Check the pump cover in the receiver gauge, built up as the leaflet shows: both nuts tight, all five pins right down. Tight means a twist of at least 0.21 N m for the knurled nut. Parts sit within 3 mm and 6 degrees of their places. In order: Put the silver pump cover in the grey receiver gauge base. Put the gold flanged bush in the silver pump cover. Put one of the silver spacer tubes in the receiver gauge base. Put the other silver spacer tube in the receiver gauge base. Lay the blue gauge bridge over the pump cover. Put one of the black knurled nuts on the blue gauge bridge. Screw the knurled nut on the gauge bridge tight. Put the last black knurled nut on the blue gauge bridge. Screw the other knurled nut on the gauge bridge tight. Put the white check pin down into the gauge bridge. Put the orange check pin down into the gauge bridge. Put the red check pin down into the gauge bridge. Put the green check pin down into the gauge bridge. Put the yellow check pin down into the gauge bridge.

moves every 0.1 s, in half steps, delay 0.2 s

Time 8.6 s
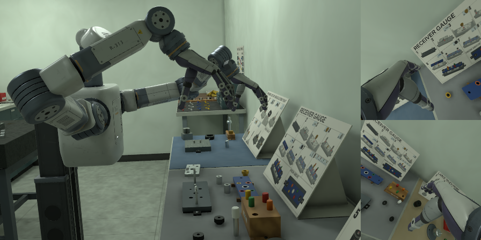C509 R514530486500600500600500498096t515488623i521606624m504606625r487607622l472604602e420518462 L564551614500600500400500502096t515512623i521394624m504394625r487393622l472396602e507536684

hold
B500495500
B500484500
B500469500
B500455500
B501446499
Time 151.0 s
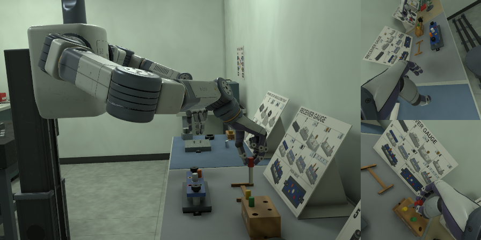C509 R544574516500600500596500528010t515534624i524558625m506559626r490541557l478541552e477517438 L513577653500600500459500591068t515495624i523412625m506412625r490460565l478461559e434498699

R414502567499506502500e521524529
R414502567499508502500e529524537
R416502568500508500500r499501499
R416504568500506500500
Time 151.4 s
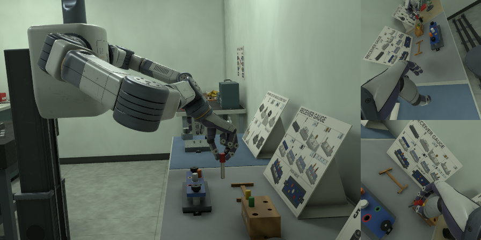C509 R526574531500600500597500523010t515534624i524558625m506559626r490542556l478542551e479522442 L513577653500600500459500591068t515495624i523412625m506412625r490460565l478461559e434498699

R417512566499506502500
R425526558499508502500e525548567
R452536538t500514495i498494498m500491496r500501500
R481540517500502500500t500516495
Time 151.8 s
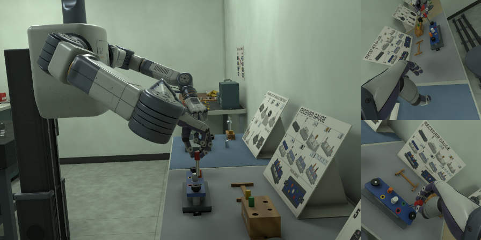C509 R508576545500600501598500517010t515534624i524558625m506559626r489542556l478542551e486531454 L513578653500600500459500591068t515495624i523412625m506412625r490460565l478461559e434498699

R495528503t500514495
R501514498t500512497i499495499m499493497
hold
hold
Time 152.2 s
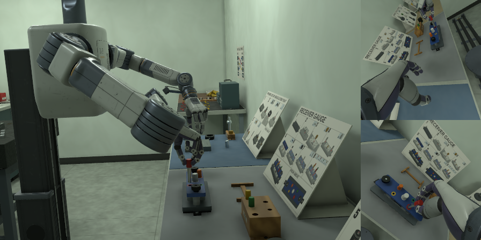C509 R503582548500600500599500515010t515534624i524559625m506559626r490543556l478542551e486537461 L513578653500600500459500591068t515495624i523412625m506412625r490460565l478461559e434498699

Rt500512496
hold
R500500500
R500502500498500499500
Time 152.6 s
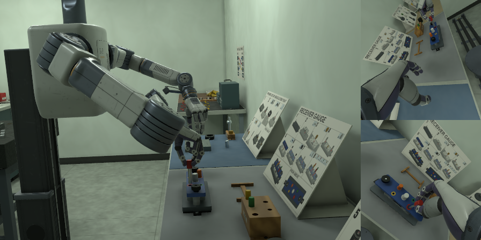C509 R503583548500600500599500516010t515534625i524559626m506559626r490543556l478542551e486537460 L513578653500600500459500591068t515495624i523412625m506412625r490460565l478461559e434498699

R500506500
R499506502
R499506502
R500506500
